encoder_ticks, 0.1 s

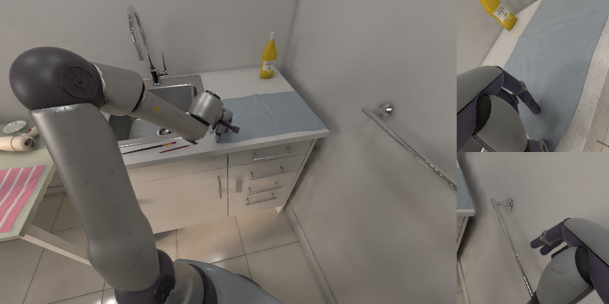R joints -37 -5 97 -44 75 49, 395 -242 1225, 0 0 -100, 98 -20 0, 106, tips 16 -12 136, 28 115 137, 5 116 138, -18 116 134. L joints 5 15 130 -114 24 96, 515 306 930, 3 16 -99, -100 -8 -5, 16, tips 17 -24 137, 25 -78 138, 6 -36 98, -11 -30 88. Head 27 49. Camera 40 35 1442, 59 30 -75, 45 -89 0
1626,1991,3154,1552,2898,2605,106,16,-12,136,28,115,137,5,116,138,-18,116,134,2102,2217,3529,754,2324,3141,16,17,-24,137,25,-78,138,6,-36,98,-11,-30,88,2354,2601

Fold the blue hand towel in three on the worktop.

1626,1991,3154,1553,2898,2605,106,16,-12,136,28,115,137,6,116,138,-18,116,134,2108,2221,3531,734,2324,3158,17,17,-24,137,25,-78,138,5,-36,98,-11,-31,88,2352,2601
